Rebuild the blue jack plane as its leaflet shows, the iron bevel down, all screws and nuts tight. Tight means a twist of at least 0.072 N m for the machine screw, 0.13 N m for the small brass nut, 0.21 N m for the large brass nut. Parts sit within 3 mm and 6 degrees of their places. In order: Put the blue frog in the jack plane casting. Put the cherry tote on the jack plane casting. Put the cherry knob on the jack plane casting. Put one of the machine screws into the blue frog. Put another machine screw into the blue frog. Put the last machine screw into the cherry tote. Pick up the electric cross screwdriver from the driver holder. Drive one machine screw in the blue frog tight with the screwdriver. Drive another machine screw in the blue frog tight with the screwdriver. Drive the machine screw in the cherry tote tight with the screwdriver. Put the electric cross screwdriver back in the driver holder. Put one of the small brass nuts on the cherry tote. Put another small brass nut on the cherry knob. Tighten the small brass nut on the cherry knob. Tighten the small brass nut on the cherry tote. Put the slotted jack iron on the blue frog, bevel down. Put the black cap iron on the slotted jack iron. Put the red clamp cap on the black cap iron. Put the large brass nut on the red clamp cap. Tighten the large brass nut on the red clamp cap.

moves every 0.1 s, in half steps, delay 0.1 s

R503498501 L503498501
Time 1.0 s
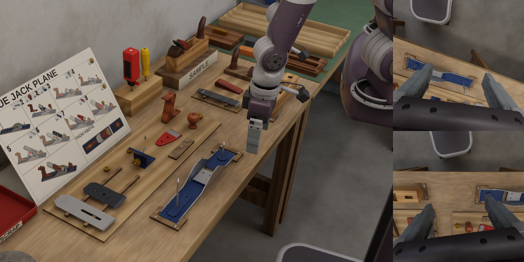C536 R563694571500600500467500406094e593575579 L546683492500600500467500406094e577563498

B502503499
B506510496
B512520492
B517530488
B523539484
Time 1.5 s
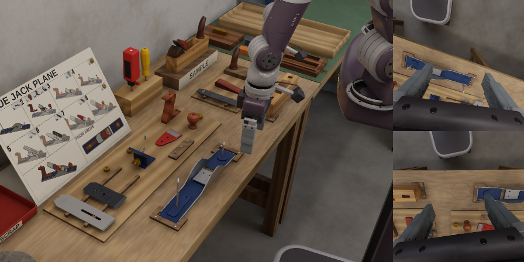C536 R559694568500600500465500406094e589575577 L541683491500600500465500406094e572563496

B527546481
B531551479
B533554477
B534556476
B534556477
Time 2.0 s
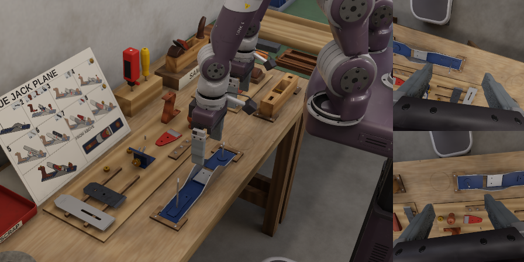C536 R536694555500600500458500409094e569575562 L512683479500600500458500409094e546563483

B532554478
B529549480
B526544482
B522537485
B517528488
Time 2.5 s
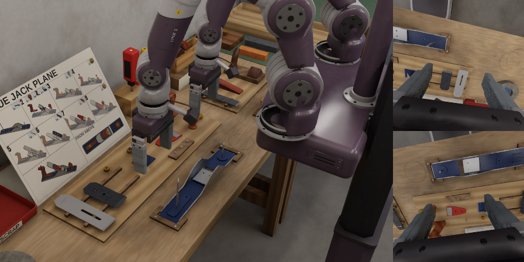C536 R512694544500600500451500413094e545574548 L482683469500600500451500413094e516563471

B511517492
B504508497
hold
hold
hold
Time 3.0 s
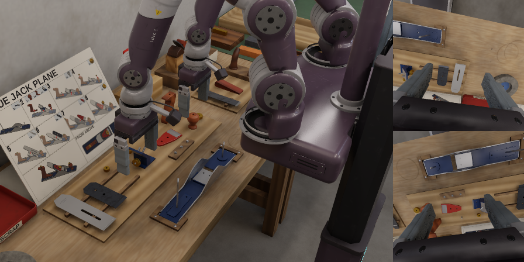C536 R507694542500600500450500414094e538574545 L476683468500600500450500414094e507563468

hold
hold
hold
hold
hold
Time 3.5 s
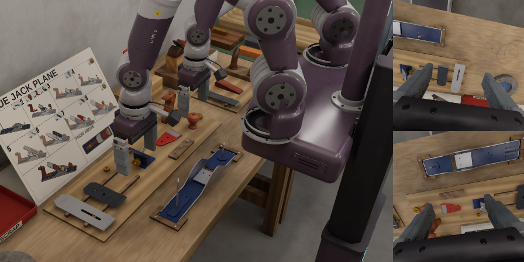C536 R507694541500600500450500414094e538575544 L475683468500600500450500414094e507563468

hold
R493508525500480500460 L500512525500484500472
R482516554500458500460 L496528553500466500500
R474526584500438500461 L491542581500448500500
R467532604500424500500 L490552600500436500500
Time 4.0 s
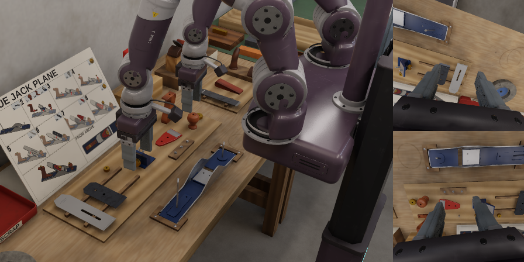C536 R504697549500600500469500405044e536576548 L475687475500600500465500406066e504566471

R463536613500414500500 L493558610501428502500
R462536616501410502500 L494558611501426502500
R465536617502410503500 L493558610501426502500
R465538617502412503500 L494558611503426501500
R467540608501416502500 L493560612504424502500
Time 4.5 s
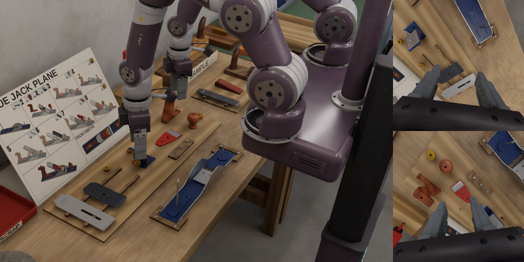C536 R494707579500600499547499412044e530588567 L472704504501600498532498405066e495579492

R469538596503426501500 L490560612504426502500
R478534570504446502500 L491558606504432502500
R487526542502466503500 L493556594503438501500
R495514516501482502500 L495546567503454501500
R500502504503494501500 L499536542503472501500
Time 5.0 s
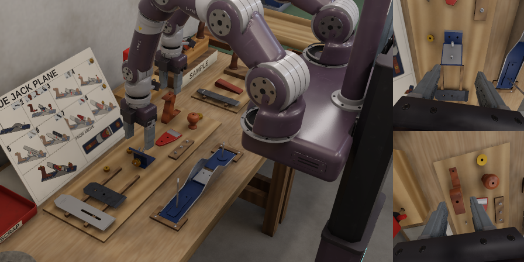C536 R488716599500600499585499447044e527603581 L469720531501600499581499442066e493598512

L499520519504486502500
L500506504
hold
hold
L503498501500500500500
hold
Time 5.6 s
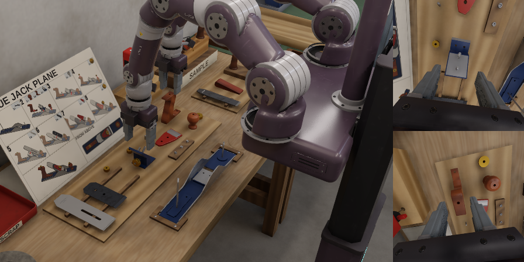C536 R488717599500600500585500448044e527604581 L469724535500600500586500450066e493603515

L502498499
hold
hold
R502506496 L497512499
R502516495501498502500 L495528498
R500528496 L496536498
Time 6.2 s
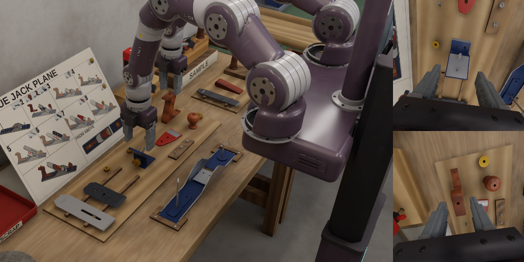C536 R488718598500600500585500448044e527604581 L469726535500600500586500450066e493605515

R498536497500498500500 L499536498
R501536497 L502532499
R502532499 L502522499
R503524498 L502510499
R503516498
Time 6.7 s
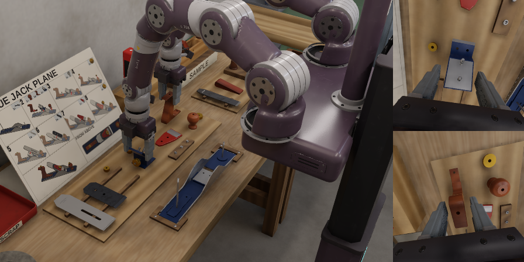C536 R488727598500600500586500449044e525612581 L468734535500600500586500450066e491613517

hold
R502500499
hold
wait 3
L503496498
hold
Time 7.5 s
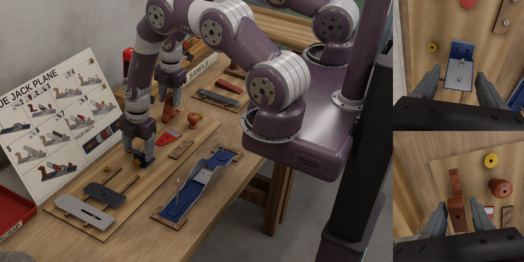C536 R488729598500600500586500449044e524614581 L468734535500600500586500450066e491613517

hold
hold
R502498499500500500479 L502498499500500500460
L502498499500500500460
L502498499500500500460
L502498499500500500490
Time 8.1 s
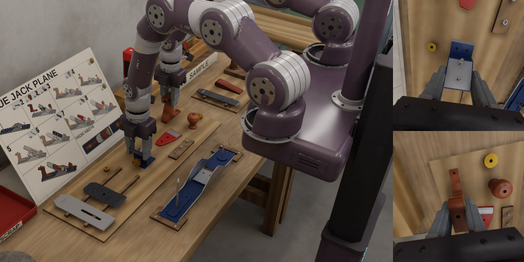C536 R488729598500600500586500449027e524614581 L468734535500600500586500450048e491613517

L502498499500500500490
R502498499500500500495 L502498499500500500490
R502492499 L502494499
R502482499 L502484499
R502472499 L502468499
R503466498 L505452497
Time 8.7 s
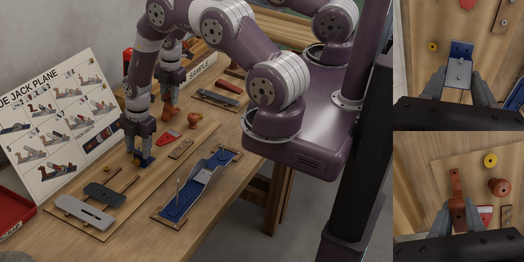C536 R488727598500600500586500449027e525613581 L468732535500600500586500450049e491612516

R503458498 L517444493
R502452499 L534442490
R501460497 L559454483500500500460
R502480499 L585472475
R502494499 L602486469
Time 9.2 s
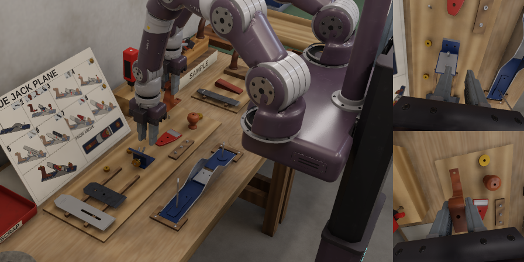C536 R488717598500600500586500449027e527604580 L478719532499600501586501450011e496598515

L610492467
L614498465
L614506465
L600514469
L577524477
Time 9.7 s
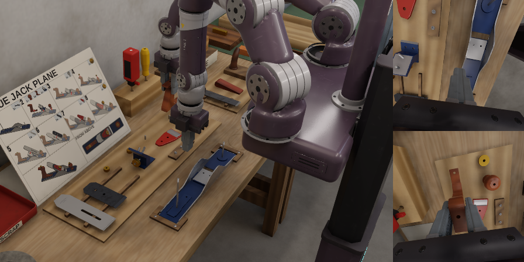C536 R488717598500600500586500449027e527604580 L507718524499600500586501450000e509591518

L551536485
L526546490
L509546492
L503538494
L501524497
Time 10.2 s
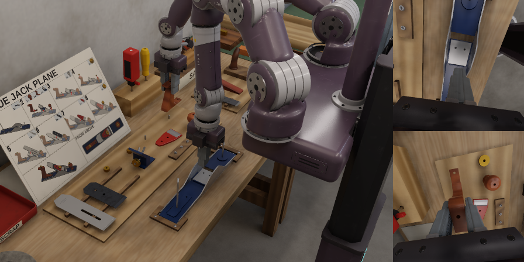C536 R488717598500600500586500449027e527604580 L516729521500600500586500450000e514601525

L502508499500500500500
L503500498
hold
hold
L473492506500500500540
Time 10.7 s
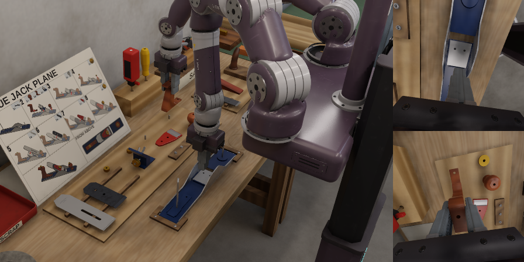C536 R488717598500600500586500449027e527604580 L516731521500600500586500450000e513604525

L442486515500500500540
L414480523500498500540
Re502502499 L395474530500498500532e444480474
L385472533
L385474533
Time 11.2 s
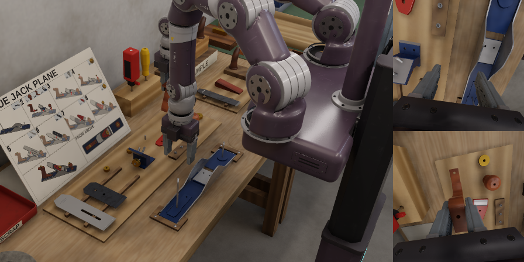C536 R488717598500600500586500449027e527604580 L495727527500600500587500450066e503601520

L391476530501498502500
L400480527
L427492521
L456504511
L481504506
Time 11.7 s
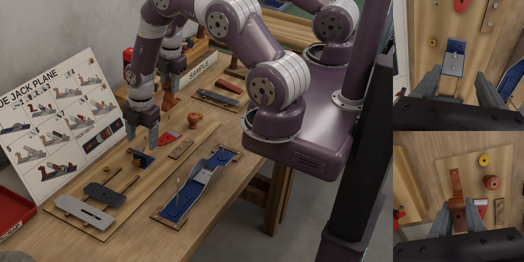C536 R488717598500600500586500449027e527604580 L470723534501600500587500451066e493602515

L497500502
hold
hold
L502514499
L502528499
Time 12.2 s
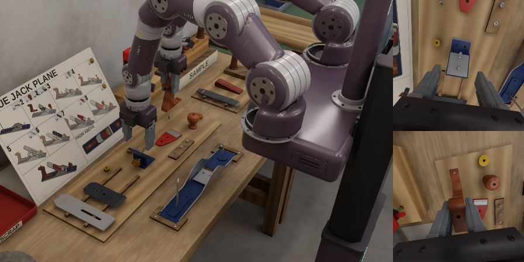C536 R488717598500600500586500449027e527604580 L469724535500600500587500451066e492603515

L502536499
L502538499
L502532499
L502522499
L502510499
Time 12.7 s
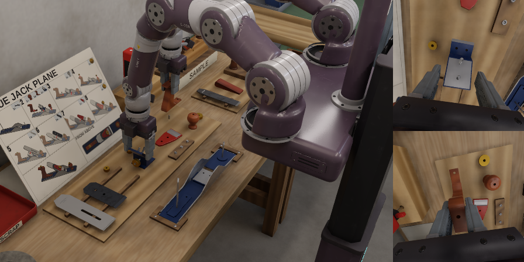C536 R488717598500600500586500449027e527604580 L468733535500600500587500451066e491612516

L502502499
hold
hold
L502498499500500500460
L502498499500500500460
L502498499500500500460
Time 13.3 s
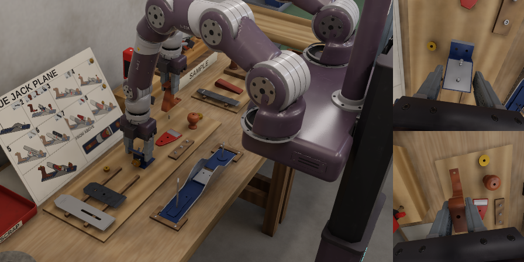C536 R488717598500600500586500449027e527604580 L468734535500600500587500451048e490613517

L503498498500500500490
L503498498500500500490
L502498499500500500490
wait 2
L502492499
L502480499
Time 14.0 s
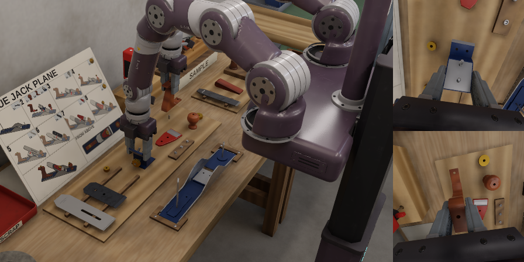C536 R488717598500600500586500449027e527604580 L469734535500600500587500451048e491613517

L500466500
L502454499
L502458499
L503476498
hold
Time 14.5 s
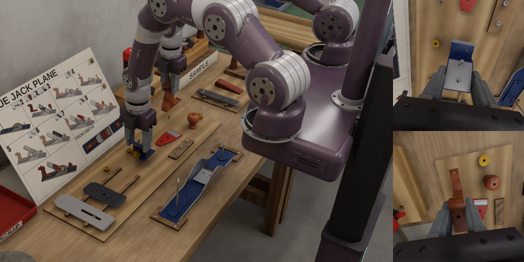C536 R488717598500600500586500449027e527604580 L469726535500600500587500451048e492606515

hold
hold
hold
L511474496
L526450492
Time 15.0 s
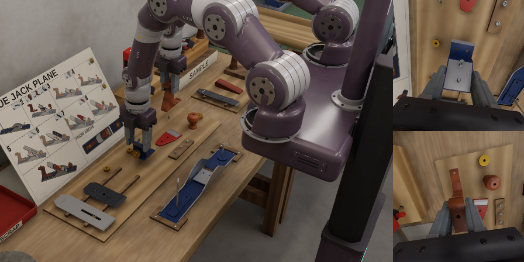C536 R488717598500600500586500449027e527604580 L469726535500600500587500451048e492605515

L543436487
L561434482
L580448475
L596468471
L606486468
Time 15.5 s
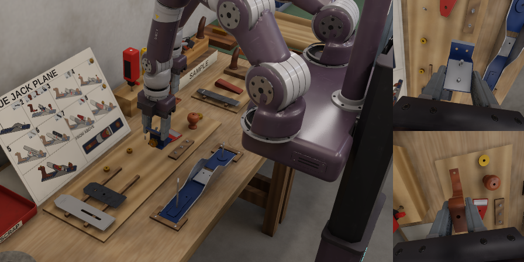C536 R488717598500600500586500449027e527604580 L484711530499600500587501451048e501589513

L610500467
L607518469499502498500
Re502502499 L594534472e527528540
L570552477
L546562483
